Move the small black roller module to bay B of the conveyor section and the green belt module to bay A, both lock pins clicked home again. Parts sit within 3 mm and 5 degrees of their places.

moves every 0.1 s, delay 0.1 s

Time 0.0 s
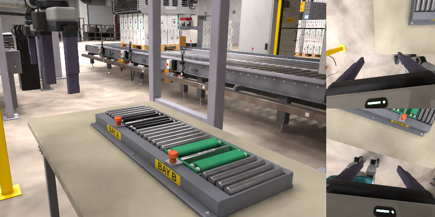C515 R439535423502600500564499423128e436450348 L362542583502600501563500422128e302475536

hold
B501500496
B505500485
B510500469
L503500500 B514499455
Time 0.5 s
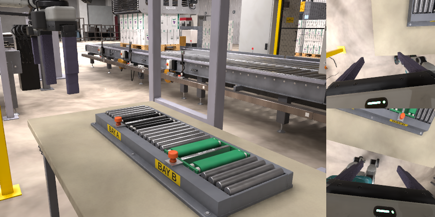C515 R441535420502600500561499420128e434450345 L372542584502600501559500419128e310475539

R501501499 B517499444
B520499436
L501500500 B522499431
B522499430
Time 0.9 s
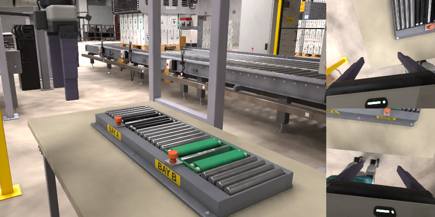C515 R448535407502600500544499410128e427450334 L411542581502600501542500409128e342475549

B521499432
B519498438
B516499446
L499500500 B513499457
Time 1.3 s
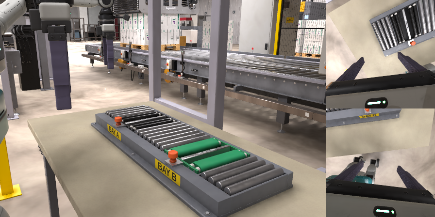C515 R452536392502600499526499403128e417451325 L450542570502600501524500403128e375475552

B509500471
R500499501 L498500501 B504500487
L497500501
L498500501
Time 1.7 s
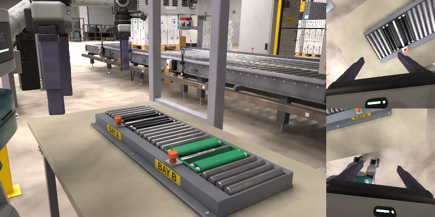C515 R452535388501600499521499402128e414450323 L459542566502600501519500402128e384475552

hold
hold
hold
hold
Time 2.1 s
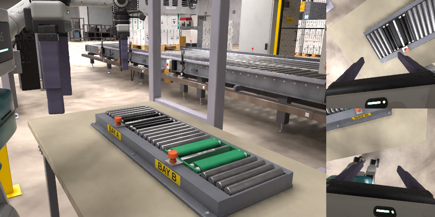C515 R452535388502600499521499402128e414450323 L459542566502600501519500402128e383475552

R502503497502500500500 L499501500500500499497
R504508494504499499495e503515482 L497503501501499498489
R506514490507498498500e502525471 L493504501501498498500
R509519486510497497489 L489506502501498497488
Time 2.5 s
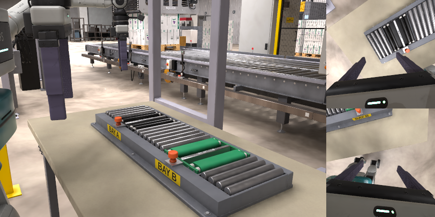C515 R454539386503600505522505403128e415457316 L458543566504600501520501402117e380476553

R511524482512497497500 L484510503502498495500
R510526481512497497488 L481513502502498494485
R507521486510498497500 L485513500502498494500
R505515491507499497500 L491512500502499495500
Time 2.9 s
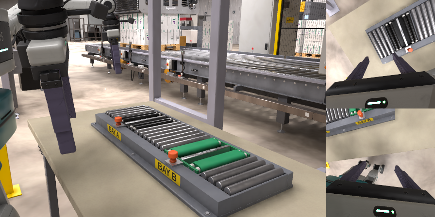C515 R458548379506597522527520406110e412474302 L451548567512599504523501403090e370482557

R504513493506499497500 L493512500501500496500
R504512493506499497500e491545485 L493512499501499497500
R505512495506499497489e491532492 L494512497502499496486
R507512498506499497500e488507497 L495512495502499496500
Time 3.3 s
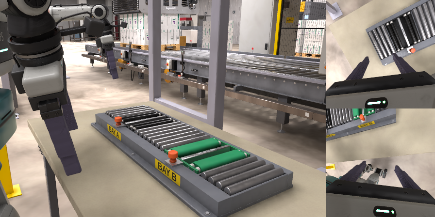C515 R460554376510594534530530409099e407498292 L448553566520598507525502403076e359495560

R509512499506499497500e484490498 L496513494501499496500
R509512498506500497500 L497513493501500495500
R514514505507501495485 L498516489502499494489
R522518517508502492500 L501521483503498493500e494556495
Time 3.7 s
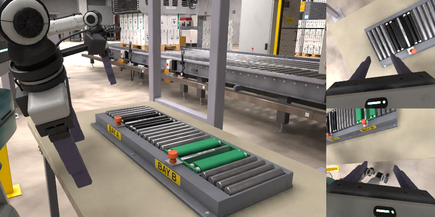C515 R464558376514590542532536412089e403495292 L446558564526596509525502403066e356509562

R526520528506502492489 L503522479503497493491e493542493
R527517535502502492500 L504519476502497493500
R527513537499502492490e545586517 L505517474502497492497
R526510538498503492500 L506516474502497493500
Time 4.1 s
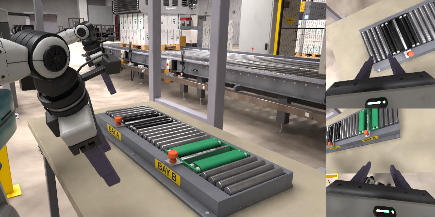C515 R475566388525584547535538414064e413512292 L448567554537592514530503405053e353529559

R524507541496502492492 L506515473502496493500
R523505542495501492500 L507514473502496494500
R523505543495501492500 L509513472501496494500
R522506542495500491500 L510512472501495494500
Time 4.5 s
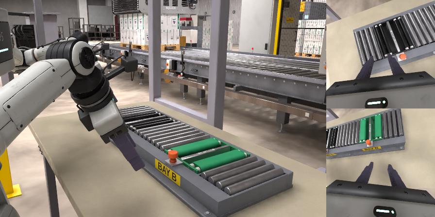C515 R487570409537584541537527411055e438543314 L451574540545587521537503407053e353535557

R520507541494499491500 L509511472502494494500
R519507540494499491500 L507509471502494494500
R520508541495498490503 L507508470501495495503
R523510541495496489500 L506506471501494495500
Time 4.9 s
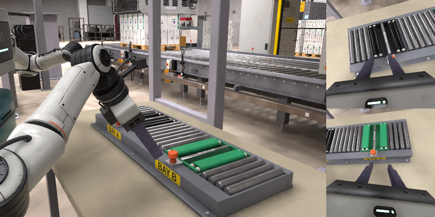C515 R494573425546582535541515410055e448548329 L454578530550582527545502411053e359539556

R523512538495494488494 L506507476501495496495
R522514535496493488500 L506511484501496497500
R518518527498494490490 L506514493501498498500
R513523515500496494500e495512507 L506516499500499499500
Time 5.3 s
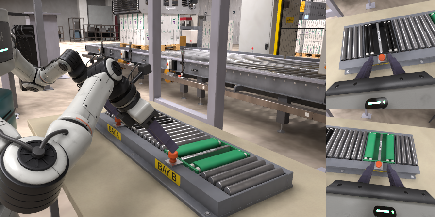C515 R505580442557575534551500414048e454551346 L457582521553578533552501414056e368554549

R508523506500498497500e493512502 L504513501
R505517502500499499500 L502508501
R503509501 L501504501
hold
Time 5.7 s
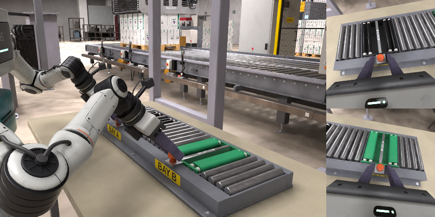C515 R507587444558573535553498415048e453554347 L458586521553578533552501415048e368555548

L500500500
hold
R500501500
hold
hold
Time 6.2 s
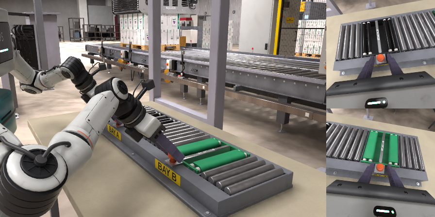C515 R507588444558573535553498415048e452555347 L458587521553578533552501415048e367555548

hold
R498500500500500500488 L501501500500500500488
R497500500500500500460 L501501501500500500460
R498500500500500500460 L501501501500500500460
R499500500500500500460 L500500500500500500460
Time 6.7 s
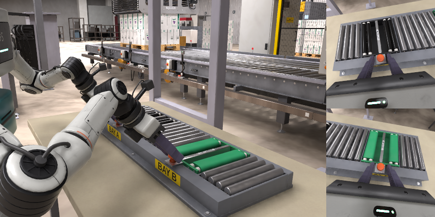C515 R507588444558573535553498415048e452555347 L459587521553578533552501415048e367555548

R500500500500500500460 L500500499500500500460
R500500500500500500490
R500500500500500500490
R500499500500500500490 L500499500
R500494500 L500494500
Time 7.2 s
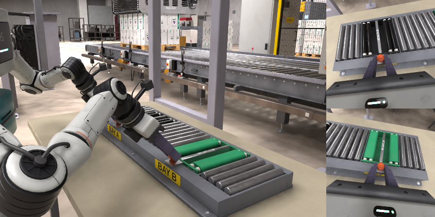C515 R506588444558573535553498415026e452555347 L459587521553578533552501415026e368556548

R500487500 L499487500
R498476499 L498474499
R496468498501500500500 L497466498500500500500
R491477495497500506500 L493478496497500506500
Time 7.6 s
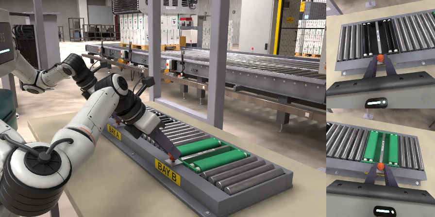C515 R506581444558574535553499415026e455551347 L459580521553579533552501415026e372554549

R488499492492500513500 L491498494493500512500e517493503
R486507491490500515500 L489506493490500515500e515485508
R483507490490500515500 L485507492490500516500e512481510
R483507489490500516500 L484508490490500516500e510482509
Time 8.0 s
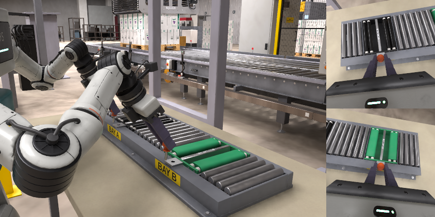C515 R501580441543586526553499415026e459546352 L454578519537590523552501414026e378549551

R484508489489500516500 L485509491490500516500e509482508
R485509490490500516500 L487509491490500516500e508484507
R485508490490500515500e508486512 L487508491490500515500e508485505
R485508491490500515500e510478510 L486508491490500515500e507486505
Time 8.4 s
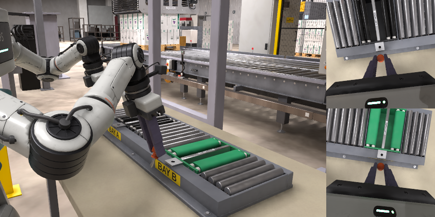C515 R494583436521597513554499416026e462542358 L448582515514599509552501414026e382542554

R485509491490500515500e510477510 L486509491490500515500e506487504
R485511491490500516500e508479511 L486512491490500515500e506489503
R485513490490501516500e507482512 L486514491490500515500e506492501
R486515490491501515500e505484513 L487515492490500515500e508494500
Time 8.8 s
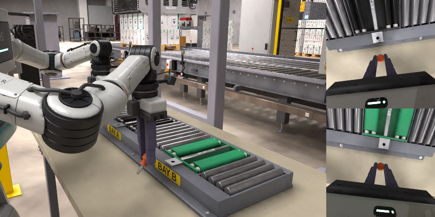C515 R487588432497600497554499416026e466533363 L442588511490599494551500414026e385537555

R486515491491500515500e504487516 L488515493490501515500e509499498
R486515491490500515500e503489520 L489515493490500515500e510503496
R487515491490500515500e501491523 L489515493491500515500e512503495
R488515491491500515500e499496525 L489515494491500515500e512505494
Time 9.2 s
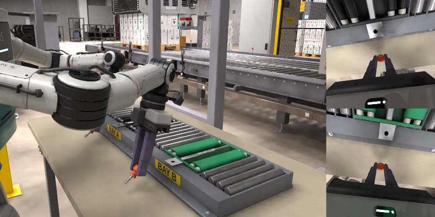C515 R481595428474595482553499416026e467528372 L437595508467592480551499414026e390537554

R489514492491500514500e497501527 L490515494491500514500e511506493
R492513495493500510500e495505525 L493514496493500511500e510505494
R495512497495500507500 L496512498496500507500e508504495
R497512498 L498511499498500503500e504503497
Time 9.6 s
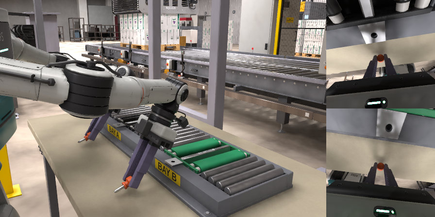C515 R477601425456585472553499415026e465529382 L433602506450581469551499414026e394540551

R498512498 L499510500
R499507499 L499507500
R500503500500500500500
hold
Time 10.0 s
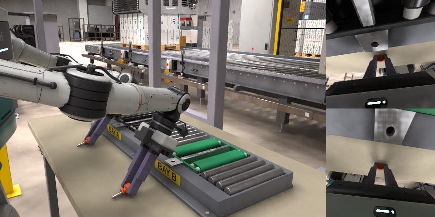C515 R476605425455584471553499415026e464531384 L433605506449580468552499414026e395540551

hold
R500500500500500500500 L500500500
hold
L500500500500500500500
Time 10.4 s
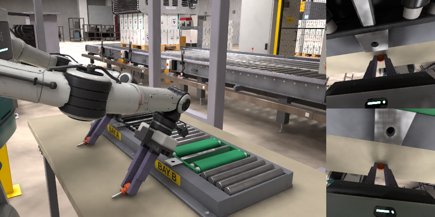C515 R476605425454584470554499416026e464531384 L433605505449580468551499414026e395540551

hold
R500501500500500500516 L500500500500500500516
hold
hold
hold
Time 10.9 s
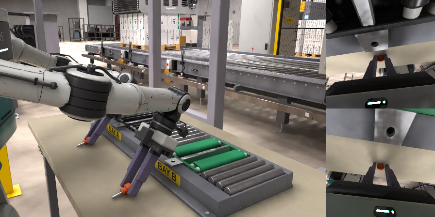C515 R476605425454584470554499416042e464531384 L433605505449580468551499414031e395540551

R501499500
R501496501 L501496501
R501491503 L503491501
R506483506501500499500 L505482504501500499500e503488504
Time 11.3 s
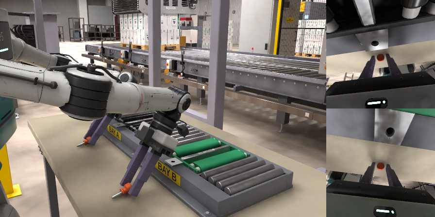C515 R476604425454584470554499416042e464531384 L433603506449580468551499414042e395540551

R512474508501500498497 L508473507502500498503e503481506
R519472511503500494507 L513473510504500493500e500481507
R525475516507500489505 L517478512507500488495
R529478517509500487500 L519481513509500486500
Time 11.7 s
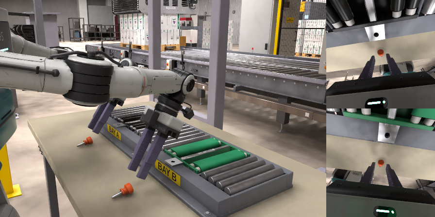C515 R484592430463589475553499415038e466522385 L439592510458587474551499414045e395532554

R529480518509500486505 L521482511509500486490
R529484519509500485500 L523484512509500486500
R530487519509500485500 L524486514509500485500
R528492517509500486500 L523490516509500485500
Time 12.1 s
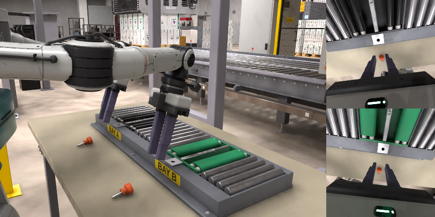C515 R496584437481597486553499415033e467517383 L447585515476596485551499414035e393528555

R524496516509500486500 L522493516509500485497
R523499514509500486500 L522496514510500485500
R524499513510500486497 L524498514510500485500
R524500514510500486500 L524499514509500485500
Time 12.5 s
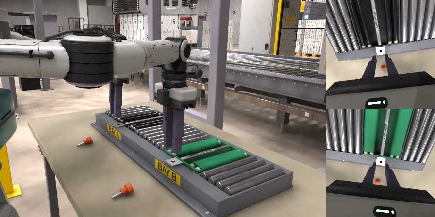C515 R508582445505600502553499415033e468515377 L459581522502600501551500414032e390525557

R523501515509500486506 L524500514509500485500
R523502515509500485500 L524501515509500485500
R524502514509500485500 L525501515509500485497
R524502514509500486500 L526501515510500485507
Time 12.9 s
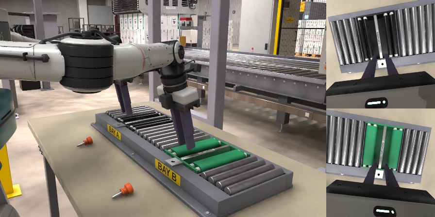C515 R518583451526595515553498415029e468516372 L469581528524596514551500414032e388525558

R524502514509500486500 L525501515510500485505
R520503513509500487500 L522503513509500486500
R516505512508500488503 L519505511508500487500e493501502
R515512510505500492500 L516512509505500491500
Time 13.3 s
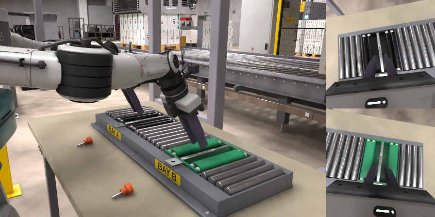C515 R527584457544586526552499415029e468520369 L479582534543586527551501414027e386527558

R513519508 L515518507502500496500
R511524506500500500496 L513525507
R508525503 L509527507
R504520502 L506523505500500499500
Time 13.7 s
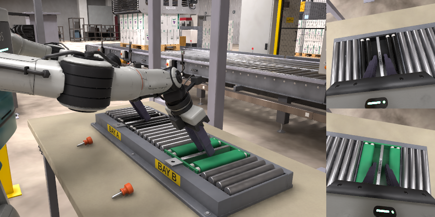C515 R532594459546584527552499415026e467525374 L485592537546584529552501414027e388531557

R502513503 L504517504
R501507502 L502510502
hold
R500500500
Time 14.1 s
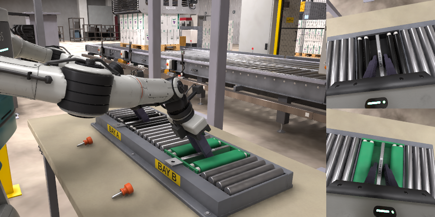C515 R533598460546584527552499415027e467527375 L486597538547583529552501414027e388532556

hold
R500500500500500500495 L500499500500500500495
L499499500
R500501501 L497500500
R500501501500500500505 L497500499
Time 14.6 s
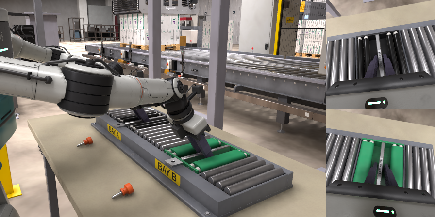C515 R533598460546584527552499415022e467527376 L485597538547583529552501414022e387532556

hold
hold
R500500500500500500478 L500500501500500500478
hold
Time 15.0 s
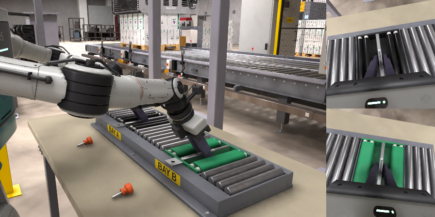C515 R533598461546584527553499415013e467527376 L485597538547583529552501414014e387532556

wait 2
R500499500
R500497500 L500495501
R500492500 L500487501
R500485500 L500474500
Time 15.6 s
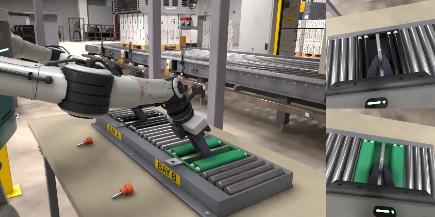C515 R533598461546584527553499415014e467527375 L484596538546584528552501414014e387532557

R500475500 L502460499
R500465501 L506457490
R499460499 L513458477
R502465489 L522471464e535500487
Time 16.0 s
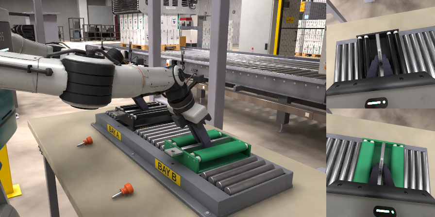C515 R533588461546585527552499415014e467523375 L486583535546584529552501415014e389529557

R505474477501502499500 L528487456e543504480
R509485467501503499500 L529497453e544507475
R511491463500503499500 L527496455
R510495460500504500500 L526494456
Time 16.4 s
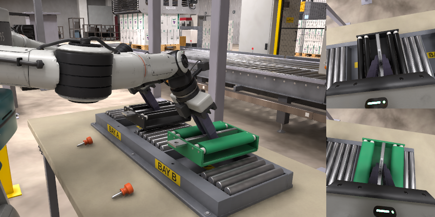C515 R536580450547584526550499413014e468518366 L498580517546584529552501415014e406531548

R507495460500504500500 L526494454
R508495460500503499500 L527494454
R509494459500503499500 L528496455
R508495460500503500500 L528496455e530497461
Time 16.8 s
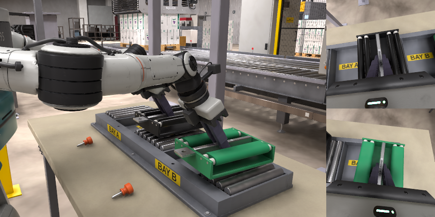C515 R541580432548584523546498411014e467517353 L511579497546584529552501415014e423533533

R508496461500503500500 L529495454e528494458
R509496461501504499500 L528494453500501498500e525494455
R509495460501504499500 L526495451e522493452
R508494460500504500500 L526495452e519490449
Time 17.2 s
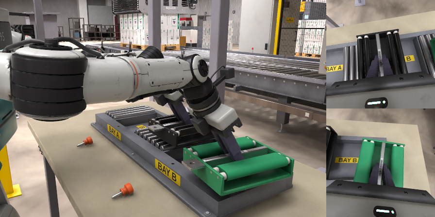C515 R545580415549584521541499409014e464517342 L523579477546584529552501415014e436532513

R508493462500503500500 L526494455e515489447
R507493467500503499500 L520500465e509493455
R505493472500503499500 L513508475e503499467
R503494482 L506512488e500503482
